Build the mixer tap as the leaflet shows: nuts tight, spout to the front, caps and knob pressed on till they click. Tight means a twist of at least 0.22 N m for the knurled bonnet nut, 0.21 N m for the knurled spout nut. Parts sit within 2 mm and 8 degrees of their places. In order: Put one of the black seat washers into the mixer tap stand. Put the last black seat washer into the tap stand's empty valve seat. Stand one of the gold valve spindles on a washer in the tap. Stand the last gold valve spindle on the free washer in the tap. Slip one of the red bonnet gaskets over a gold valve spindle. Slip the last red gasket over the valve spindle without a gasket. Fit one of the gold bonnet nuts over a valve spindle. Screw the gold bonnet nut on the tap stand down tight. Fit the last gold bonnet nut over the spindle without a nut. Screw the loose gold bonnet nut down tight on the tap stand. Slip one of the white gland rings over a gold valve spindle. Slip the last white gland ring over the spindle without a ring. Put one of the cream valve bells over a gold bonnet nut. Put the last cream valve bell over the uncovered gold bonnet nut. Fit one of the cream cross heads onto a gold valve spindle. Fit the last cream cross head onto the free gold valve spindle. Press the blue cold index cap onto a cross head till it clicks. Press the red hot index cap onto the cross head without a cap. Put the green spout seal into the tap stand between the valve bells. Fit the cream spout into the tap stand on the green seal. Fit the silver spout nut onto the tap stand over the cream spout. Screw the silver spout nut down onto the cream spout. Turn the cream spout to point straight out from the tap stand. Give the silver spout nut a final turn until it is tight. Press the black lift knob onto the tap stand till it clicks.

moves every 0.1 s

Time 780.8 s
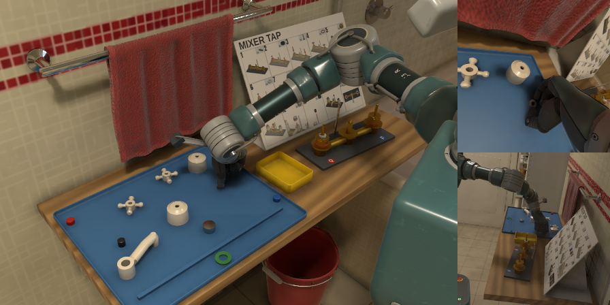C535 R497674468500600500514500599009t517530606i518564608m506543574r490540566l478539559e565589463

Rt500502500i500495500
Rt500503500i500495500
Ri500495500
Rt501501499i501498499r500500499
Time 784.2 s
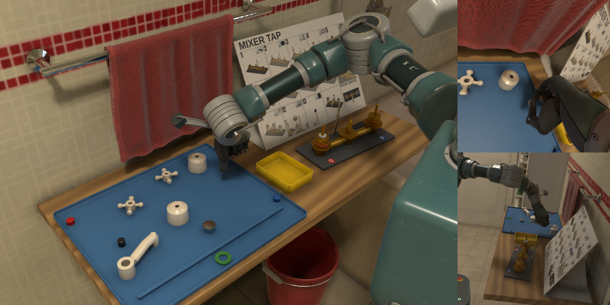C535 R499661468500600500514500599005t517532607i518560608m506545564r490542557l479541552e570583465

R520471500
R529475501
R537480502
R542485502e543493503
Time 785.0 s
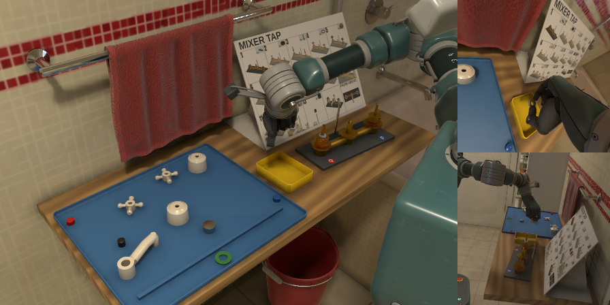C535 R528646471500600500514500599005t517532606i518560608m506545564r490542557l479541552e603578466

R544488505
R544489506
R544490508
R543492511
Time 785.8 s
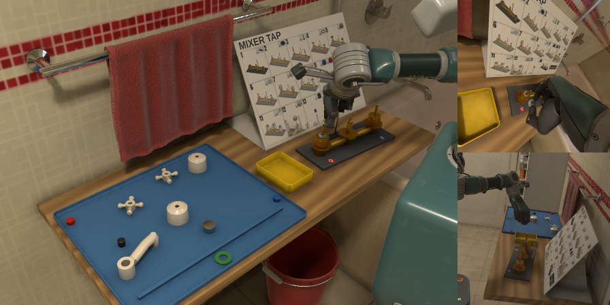C535 R562640482500600500514500599005t517532606i518560608m506545564r490542557l479541552e642592451

R535499527
R535499527e525518476
R535501527e521518477
R534501527e518515479
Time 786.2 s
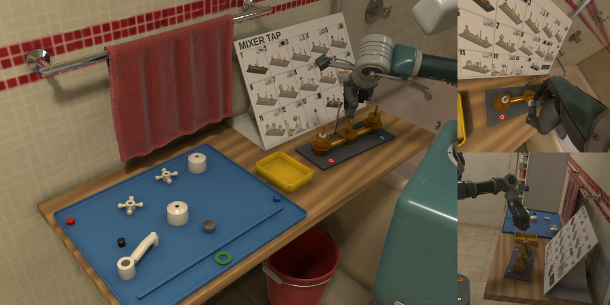C535 R576640494500600500514500599005t517532606i518560608m506545564r490542557l479541552e652599442

R534501527e515511482
R534500528e512509485
R533500530e509508488
R531501532e506505492
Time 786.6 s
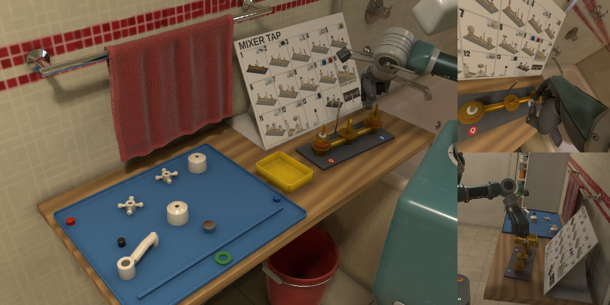C535 R590641506500600499514501599005t517532606i518560608m506545564r490542557l479541552e657603436

R529503533e503502496
R527504531e501501499
R523504527
R516506519
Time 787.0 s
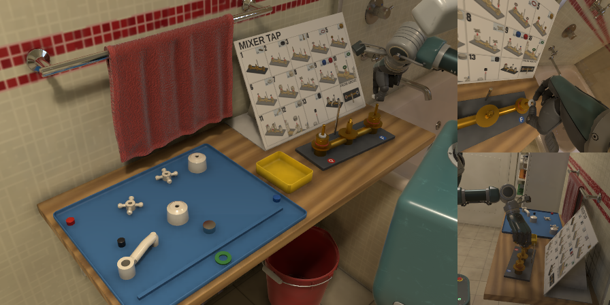C535 R601642519500600499514501599005t517532606i518560608m506545564r490542557l479541552e657603435

R510509512t500502499i501494497r500501500
R505512506
R502513502
R501511499
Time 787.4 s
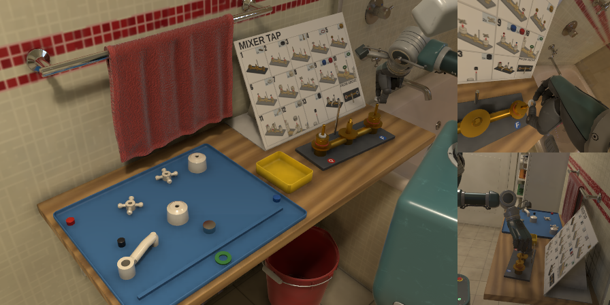C535 R604647522500600500514500599005t517532607i518559608m506545564r490542558l479541552e657602436

R500507498
hold
hold
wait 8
R499501499
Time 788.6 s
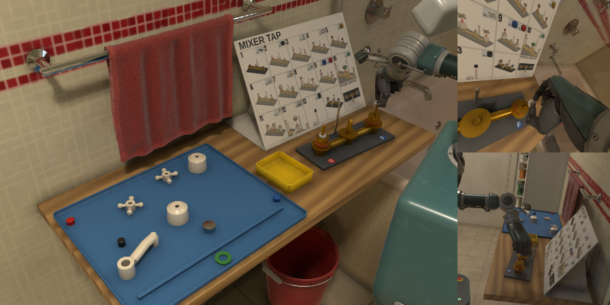C535 R604649522500600500514500599005t517532607i518559608m506545564r490543558l479541552e657602435

R499502499
R500503499
R500502498
R500502498e499504500
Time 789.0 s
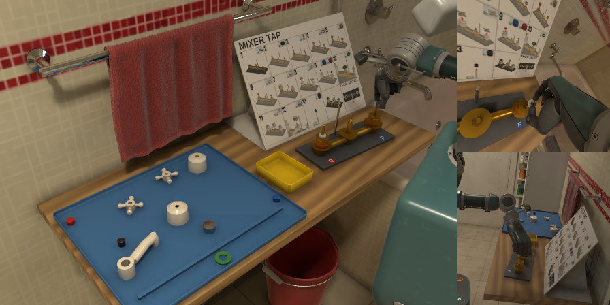C535 R604650522500600500514500599005t517532607i518559608m506545564r490543558l479541552e657602435

R499502498
R500503499
R500503499
hold
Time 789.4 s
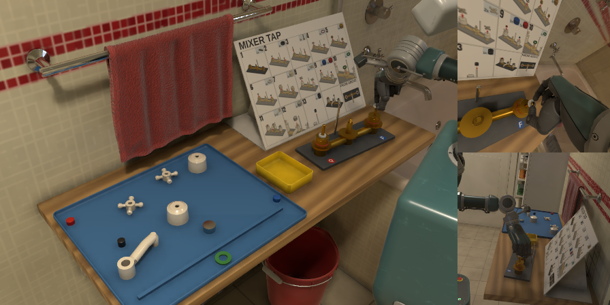C535 R604652522500600500514500599005t517532607i518559608m506545564r490543558l479541552e657603435

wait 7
R500500499
R500501499
R500504499
R499506499
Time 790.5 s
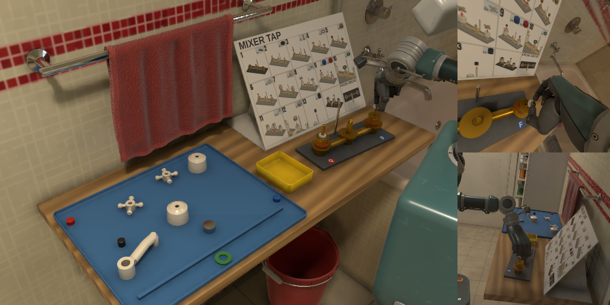C535 R604653522500600500514500599005t517532607i518559608m506545564r490543558l479541552e657603435

R500508499
R500509499
R500508499
R499507499
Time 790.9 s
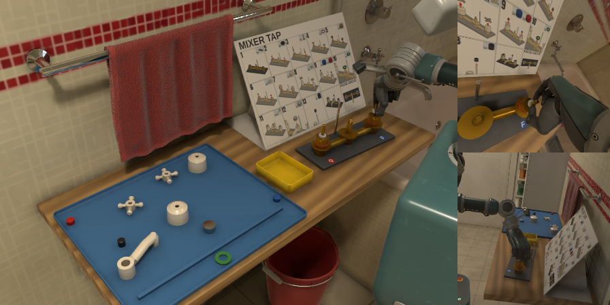C535 R604656522500600500514500599005t517532607i518559608m506545564r490543558l479541552e657603435

R499505499
R500503499
R500501499
hold
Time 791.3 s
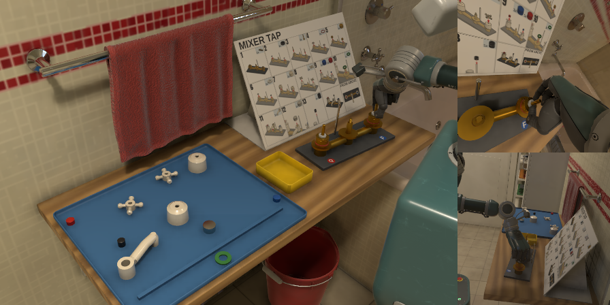C535 R604658522500600500514500599005t517532607i518559608m506545564r490543558l479541552e657602436

hold
hold
Rt500502499i501497499
Rt500500499i500499500
Rt500499500i500501500
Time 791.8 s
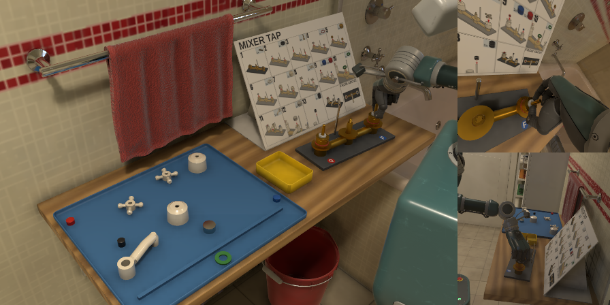C535 R604658522500600500514500599005t517532607i518559608m506545564r490543558l479541552e657602436

Rt500498500i499502500
Rt500497501i500503500
Rt500494500i499508500m500499504r500499502l500499502
Rt500494500i499508499m500499507r500499504l500499504
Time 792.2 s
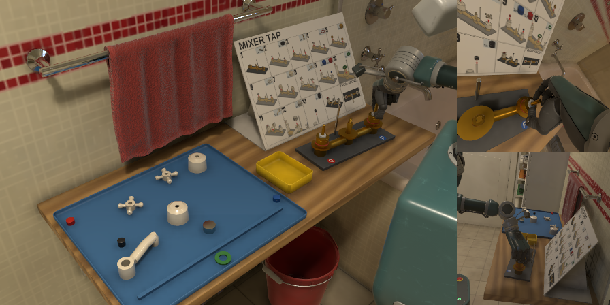C535 R604658522500600500514500599010t517528607i518563608m506544565r490542558l479541552e657602436

Rt500496500m500499507r500500504l500499503
Rt500499500m500500506r500500504
Rt500500499r500500502l500500502
Rr500500502
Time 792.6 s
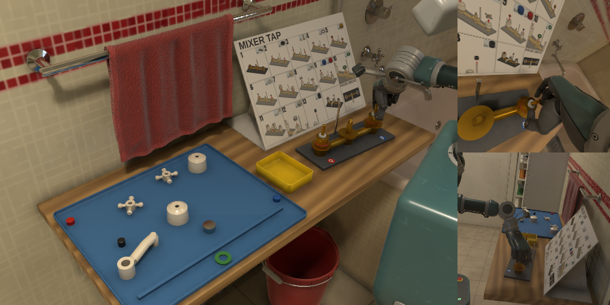C535 R604658522500600500514500599017t517525607i517569607m506544573r490542563l478540556e657602436

Rm500500501r500500502
Rl500500502
Rr500499501
Rr500499501
Rl501500501
Rr500499501
Rl501499501
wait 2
R500495499
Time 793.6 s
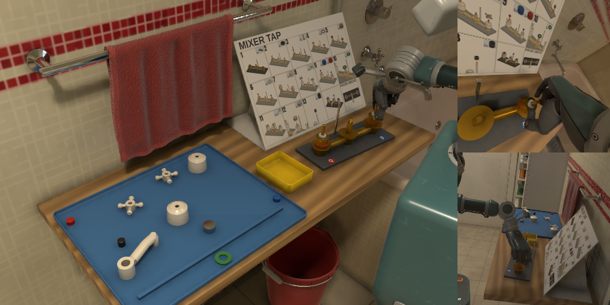C535 R604658522500600500514500599017t517525606i517569607m506543574r490540566l479539560e657602436

R500490498
R499482498e500503500
R498477497
R495472493
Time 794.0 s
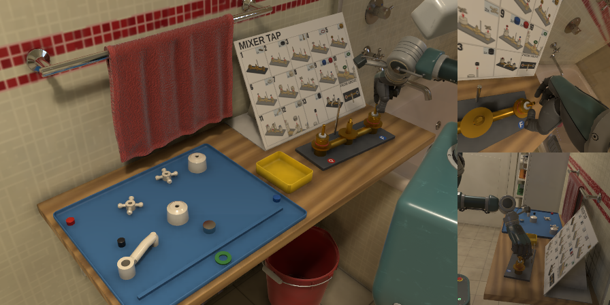C535 R604651522500600500514500599017t517525606i517569607m506543574r490540566l479539560e657603435

R490470486
R481473475e500501499
R473478467500499500500e499502500
R466486463500498500500e497499503
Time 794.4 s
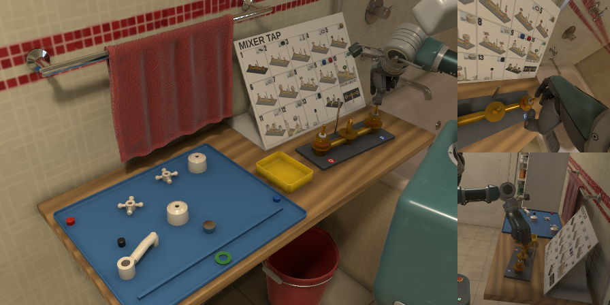C535 R595640512500600501513499599017t517525606i517569607m506543574r490540566l479539560e657603435

R463494463500498500500e495496507
R461498463500498500500e493494510
R462500463499497500500e491493512
R461500463499497500500e488491515
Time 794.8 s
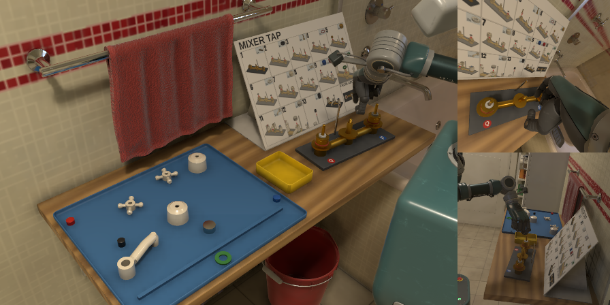C535 R580640497500600501510499600017t517525606i517569607m506543574r490540566l479539560e655601438

R461500463499497500500e485489518
R461500464500497500500
R461500464500497500500
R461499464499497500500
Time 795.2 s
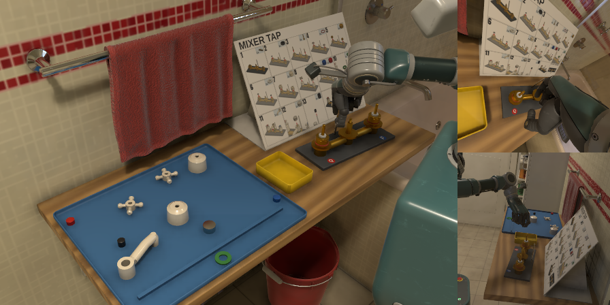C535 R564640483500600501506499600017t517525606i517569607m506543574r490540566l479539560e647595447

R460498465499497500500
R459499467
R457499469500498500500e454474526
R454500472500497500500
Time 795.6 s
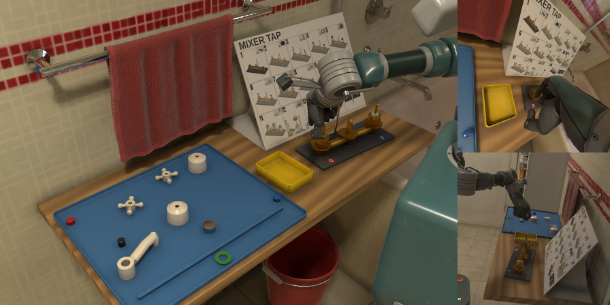C535 R547640470500600501503499600017t517525606i517569607m506543574r490540566l479539560e631586458

R452500475500497500500
R452503476499497500500
R453503475
R454504475500498501500e442485507
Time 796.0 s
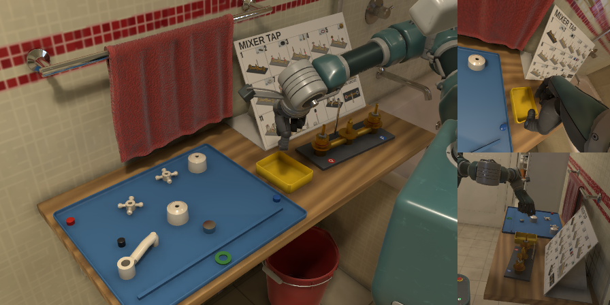C535 R528641460500600500499500600017t517525606i517569607m506543574r490540566l479539560e606577466

R454504475500497501500
R455503476500497500500
R455502476500497500500
R455501475
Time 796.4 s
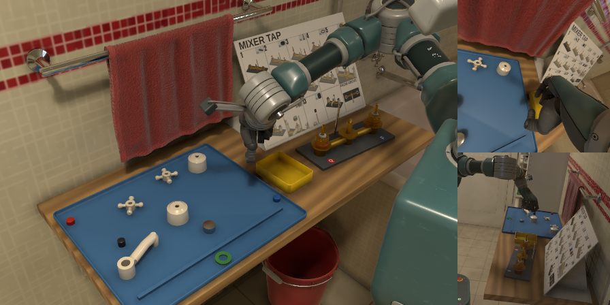C535 R509643451500600500495500600017t517525606i517569607m506543574r490540566l479539560e582573466

R455502474500498501500
R454503475500497501500
R454503476500497500500e453499484
R454503477500497500500e454500481
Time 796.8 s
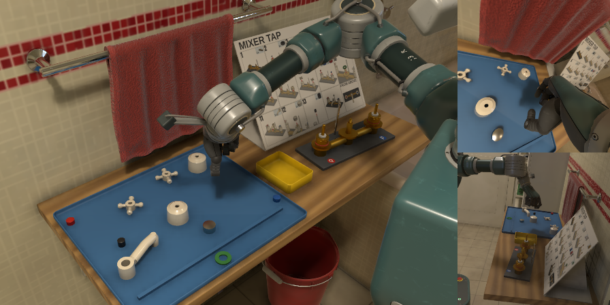C535 R490644441501600500492500600017t517525606i517569607m506543574r490540566l479539560e561573460

R455504477
R462510481500498501500
R471516487
R481521492
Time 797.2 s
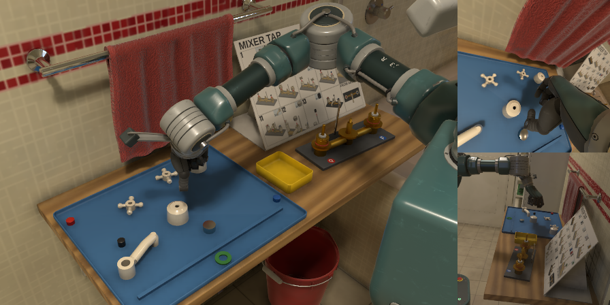C535 R475649435500600500490500600017t517525606i517569607m506543574r490540566l479539560e546576453

R488522495
R493517496
R496511497
hold
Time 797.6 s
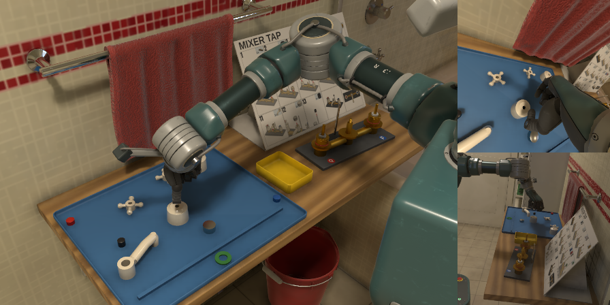C535 R472655434500600500490500599017t517525606i517569607m506543574r490540566l479539560e542580451

R500502498
R500500499
hold
R500499499
Rt500498504i500504506m500500504
Rt500489514i500515515m499502521
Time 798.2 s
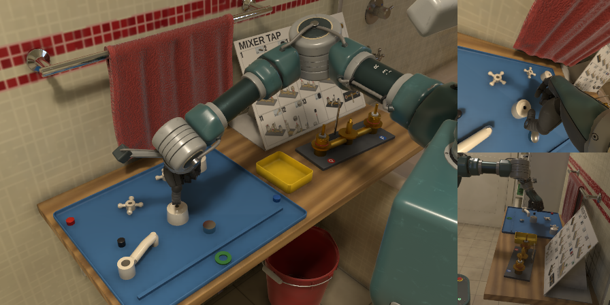C535 R472655434500600500490500599018t517524607i517570609m506543575r490540566l479539560e541580450

Rt502476518i504528517m498522542
Rt501470513i506530510m500555545
Rt500474504i505517503m501554529
Rt497486499i504506500m502536510
